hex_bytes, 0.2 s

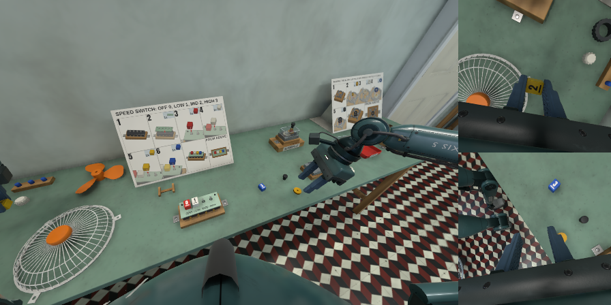R 238 383 297, -40 92 1, 4 1 100, 42. L -619 376 220, -22 97 -13, -53 -1 85, 26. Base. Camera 510, 0 66 75, 100 0 0

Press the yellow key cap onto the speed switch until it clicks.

8008008008008008009F26F37907C67937EF9C1DFE800800800
